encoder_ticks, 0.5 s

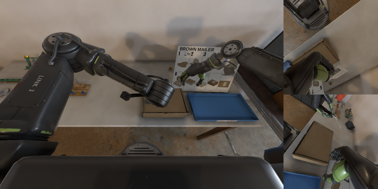R joints 85 64 -85 95 109 -70 -48, 465 -285 873, -4 -13 -99, 26 96 -13, 60, tips 15 10 125, 22 84 125, 4 85 125, -13 84 121, -27 87 109. L joints 97 3 -100 119 62 -97 -58, 403 -25 911, 95 8 -31, 31 3 95, 0, tips 14 -41 123, 20 -51 125, 2 -51 125, -12 -47 122, -27 -49 109. Torso joints 337. Base. Head 0 55. Camera 94 -2 1294, 57 0 -82, 0 -100 0
3011,2775,1080,3129,3287,1254,1505,60,15,10,125,22,84,125,4,85,125,-13,84,121,-27,87,109,3152,2084,914,3406,2751,945,1385,0,14,-41,123,20,-51,125,2,-51,125,-12,-47,122,-27,-49,109,337,0,0,2048,2049,2674

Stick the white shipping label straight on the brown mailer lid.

3009,2775,1079,3129,3286,1256,1505,60,15,10,125,22,84,125,4,85,125,-13,85,121,-27,87,109,3098,1928,958,3298,2746,898,1372,0,19,-69,110,19,-31,116,4,-41,119,-12,-47,122,-27,-49,109,338,0,0,2048,2048,2673
